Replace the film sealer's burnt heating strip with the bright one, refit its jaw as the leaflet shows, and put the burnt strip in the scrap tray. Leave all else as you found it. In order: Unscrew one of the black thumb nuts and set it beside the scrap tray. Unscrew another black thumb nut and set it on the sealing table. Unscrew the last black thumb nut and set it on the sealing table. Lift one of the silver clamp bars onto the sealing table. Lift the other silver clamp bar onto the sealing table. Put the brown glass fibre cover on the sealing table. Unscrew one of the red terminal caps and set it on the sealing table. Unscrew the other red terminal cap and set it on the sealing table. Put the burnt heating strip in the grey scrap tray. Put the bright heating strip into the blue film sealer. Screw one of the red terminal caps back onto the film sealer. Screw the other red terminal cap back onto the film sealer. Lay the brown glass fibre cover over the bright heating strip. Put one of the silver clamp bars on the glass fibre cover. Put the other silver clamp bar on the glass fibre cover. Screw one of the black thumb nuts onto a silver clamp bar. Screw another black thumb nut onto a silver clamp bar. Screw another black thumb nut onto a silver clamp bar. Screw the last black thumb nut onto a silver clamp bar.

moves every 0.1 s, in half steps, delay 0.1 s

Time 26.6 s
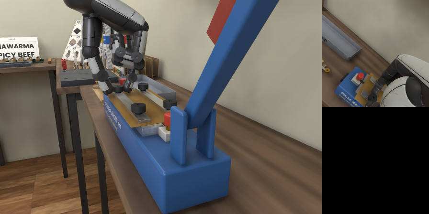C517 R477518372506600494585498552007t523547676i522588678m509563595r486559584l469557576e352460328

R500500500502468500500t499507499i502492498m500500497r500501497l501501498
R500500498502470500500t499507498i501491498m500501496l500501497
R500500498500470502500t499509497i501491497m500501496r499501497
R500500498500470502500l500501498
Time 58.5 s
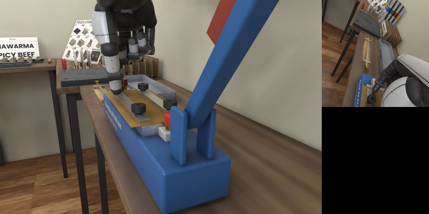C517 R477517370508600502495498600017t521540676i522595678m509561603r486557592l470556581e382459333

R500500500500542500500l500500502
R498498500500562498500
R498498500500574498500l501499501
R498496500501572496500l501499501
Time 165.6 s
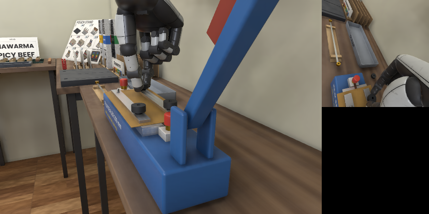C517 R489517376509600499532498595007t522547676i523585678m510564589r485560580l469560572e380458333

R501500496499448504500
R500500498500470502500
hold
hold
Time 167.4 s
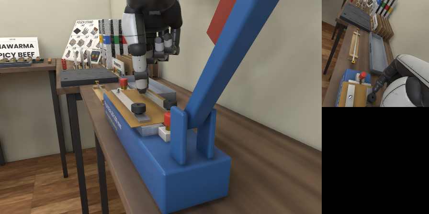C517 R490517375508600501501499600018t522539677i521595678m509562602r486557589l469556582e393461334

R498498500500540500500m500500503r500500503
R498498500500558500500m500500502r500500503l500499502
R498498500500570498500
R498496500501570496500
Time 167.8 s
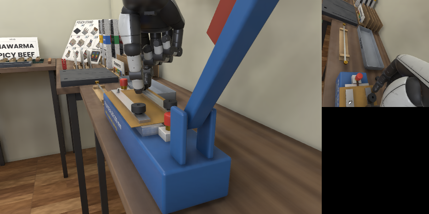C517 R490517375507600499529499596018t522539677i521595678m509562605r486557593l470556584e385459334

R498496500501566496500
R498496500501562496500
R498498500499558496500
R498498500498558498500
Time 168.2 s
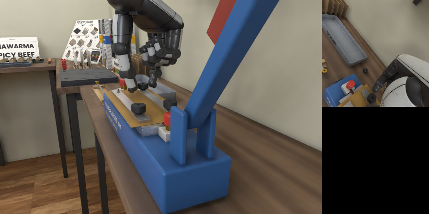C517 R490517376505600496571499571018t522539677i521595678m509561605r486557594l470555585e370458332

R500498500498556498500
R500498498498554498500
R498498500498554498500
R498498500498554498500
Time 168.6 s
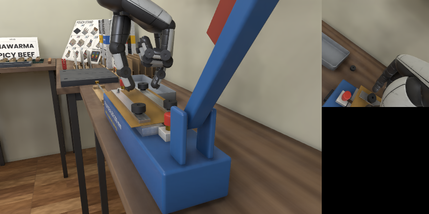C517 R490517377503600494594499535018t522539677i521595678m509561605r486557594l470555585e364458330

R500498500498556498500
R502498500498558500500
R500498500498566500500
R500500500498576500500
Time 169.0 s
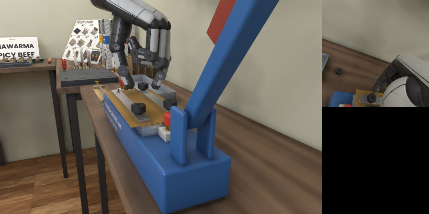C517 R490517378501600493600499494018t522539677i521595678m509561605r486557594l470555585e365458329

R500500500498584502500
R502500500498592502500
R502500500496588501500
R502500500495570503500
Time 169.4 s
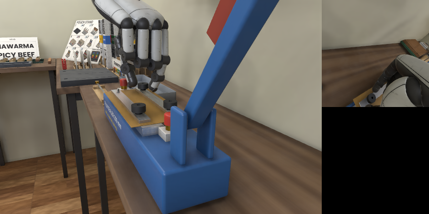C517 R491517378497600495577499436018t522539677i521595678m509561605r486557594l470555585e376458336

R500502500497546504500
R500502500
hold
R500498498500500502500
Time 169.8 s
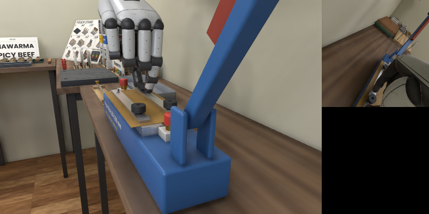C517 R492517378495600495549498413018t522539677i521595678m509561605r486557594l470555585e386460343

Ri500499500
R498500500
R498500500t499506500i500494500
Ri500493500
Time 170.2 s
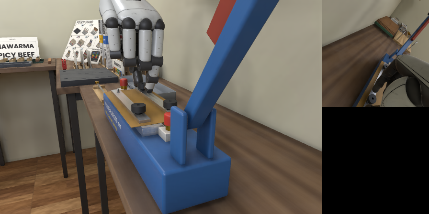C517 R493517378494600495549498413018t522539677i522595678m509561605r486557594l470555585e387460343

Rt500506500i501493500
Rt501506500i501493500
Rt500501500i500493500
Rt500502499i500497499
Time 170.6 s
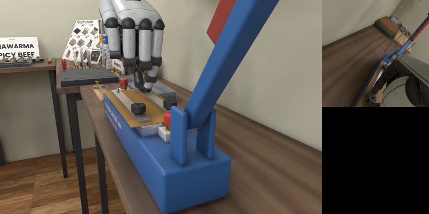C517 R493517378494600495549498413008t521545677i522587679m509562605r486557594l470555585e387460343

Rt501507498i501494498m500500499r500500499l501500499
Rt501511497i502491497m500499495r500500496l501501496
R498500498500490500500t501512497i502489497
R498500498500472500500m500500495r500500496l501501496
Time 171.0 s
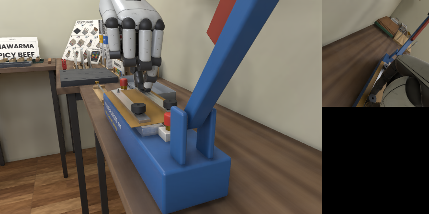C517 R493517378494600495549498413006t521546677i522586679m509562604r486557592l470556583e387460343

R498498498500448500500t500512497i501489497m500500495r500500496l501501496
R498498498502422500500r500500496
R498498498502410498500m500500496r500501496l500501497
R498498498502410498500m500500496r500501496l500500497
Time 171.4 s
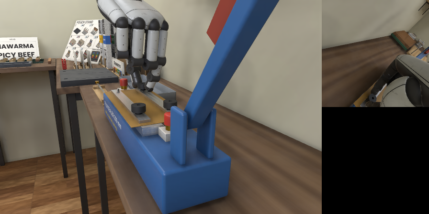C517 R492517379495600492577499437005t522547677i522585679m509561597r486557587l470557578e378458337

R498498498503418496500m500500496r500501496l500501497
R499498496503428496500i502488496m500500496r499501496l500501497
R497498495505436497500
R498498498504444499500m500501497r499502498l500501498
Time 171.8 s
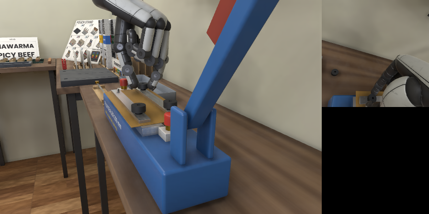C517 R490517378500600491600500494005t523547677i522585679m509562592r486558582l470558574e366458330

R498498498502444498500
R498498498502444498500t498510497m500502498r500502499
R499498496502446498500
R501498496504446499500
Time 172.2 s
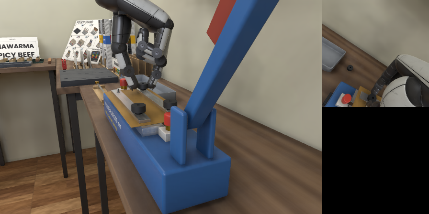C517 R490517378504600492593499536006t522548677i522586679m509563589r486560580l469559572e364458330

R500498498504444501500
R500498498502442500500
R498498498502442500500
R498498498502438500500
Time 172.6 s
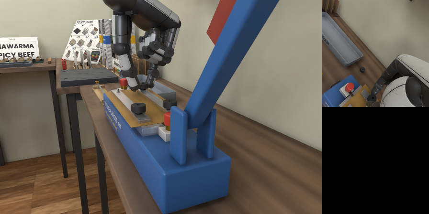C517 R489517377506600495574499567006t522547677i522586678m509564589r486560580l469559572e370458332

R500498498502432502500
R500498498502428502500
R500498498502436502500
R500498498502446502500
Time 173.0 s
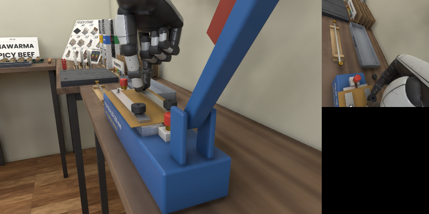C517 R489517375509600499527498596006t521547677i522586678m509564589r486560580l469559572e383459334

R500498498499466504500
R500498498499488504500
hold
hold
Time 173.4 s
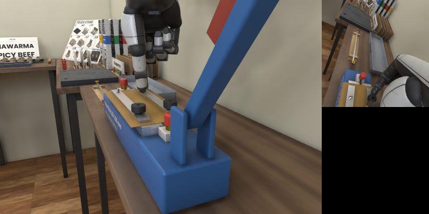C517 R490517375508600501502498600006t521548677i522586678m509564589r486560580l469559572e392460334

Rt499506498i501493498
Rt500501500i500499500
Rt500499500i500501500
Rt500498500i500501500
Rt500498500i500501500
Rt500497500i500502500
Rt500493500i499507499m500498504r500499502l501498503
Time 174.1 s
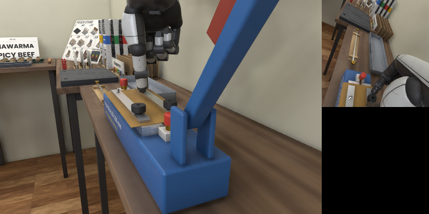C517 R490517375508600501502498600010t521545677i522588679m509564589r486560580l469559572e393461334

Rt500494500m500499506r500499505l500498505
Ri499504500m500499511r500496507l501496506
Rt500499500r500498508l501498507
Ri500499500m499501506r500499506l500500505
